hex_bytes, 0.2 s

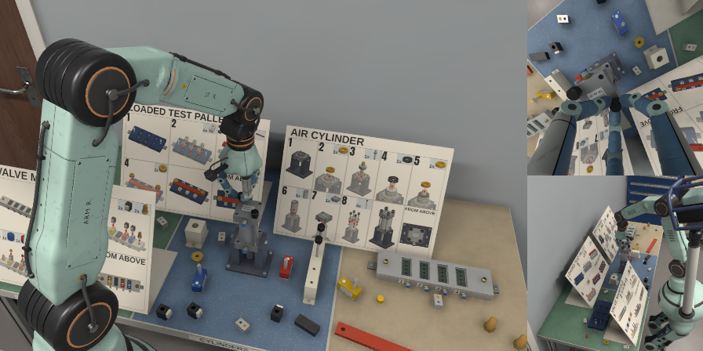R -52 759 779, -1 100 -2, -30 1 95, 13, tips 0 -14 145, 14 7 146, -12 6 145. Base. Camera 979, 0 67 74, 100 0 0

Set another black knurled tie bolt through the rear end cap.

80E7FF8027F4802CCDFFC800800800800800800800800800800800800
